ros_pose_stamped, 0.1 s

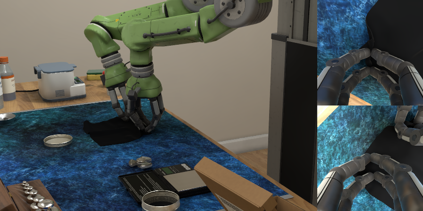R 282 -320 24, -25 25 -94, 68 73 1, 0, tips 18 -5 149, 18 7 149, -18 13 149, -18 -1 147. L 274 -214 19, -10 -12 -99, 73 -68 1, 0, tips 18 7 148, 18 -7 147, -18 -5 148, -18 5 148. Camera 707 981 439, -35 -89 -28, -93 37 -2
right_pose: {position: {x: 0.2818, y: -0.3198, z: 0.0244}, orientation: {x: -0.358, y: -0.916, z: -0.071, w: 0.165}}
right_gripper: {position: 0.0000}
right_thumb: {thumb_x: 0.0184, thumb_y: -0.0047, thumb_z: 0.1486}
right_index: {index_x: 0.0184, index_y: 0.0069, index_z: 0.1492}
right_middle: {middle_x: -0.0184, middle_y: 0.0127, middle_z: 0.1494}
right_ring: {ring_x: -0.0184, ring_y: -0.0005, ring_z: 0.1468}
left_pose: {position: {x: 0.2735, y: -0.2137, z: 0.0191}, orientation: {x: 0.914, y: 0.399, z: -0.071, w: 0.034}}
left_gripper: {position: 0.0000}
left_thumb: {thumb_x: 0.0180, thumb_y: 0.0068, thumb_z: 0.1477}
left_index: {index_x: 0.0184, index_y: -0.0068, index_z: 0.1470}
left_middle: {middle_x: -0.0184, middle_y: -0.0049, middle_z: 0.1477}
left_ring: {ring_x: -0.0184, ring_y: 0.0051, ring_z: 0.1479}

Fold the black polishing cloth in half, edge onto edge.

right_pose: {position: {x: 0.2789, y: -0.3213, z: 0.0200}, orientation: {x: -0.360, y: -0.915, z: -0.066, w: 0.171}}
right_thumb: {thumb_x: 0.0184, thumb_y: 0.0143, thumb_z: 0.1376}
right_index: {index_x: 0.0184, index_y: -0.0211, index_z: 0.1332}
right_middle: {middle_x: -0.0184, middle_y: -0.0163, middle_z: 0.1344}
right_ring: {ring_x: -0.0184, ring_y: 0.0205, ring_z: 0.1338}
left_pose: {position: {x: 0.2718, y: -0.2110, z: 0.0157}, orientation: {x: 0.913, y: 0.400, z: -0.072, w: 0.030}}
left_thumb: {thumb_x: 0.0181, thumb_y: -0.0133, thumb_z: 0.1371}
left_index: {index_x: 0.0184, index_y: 0.0167, index_z: 0.1334}
left_middle: {middle_x: -0.0184, middle_y: 0.0215, middle_z: 0.1322}
left_ring: {ring_x: -0.0184, ring_y: -0.0216, ring_z: 0.1322}
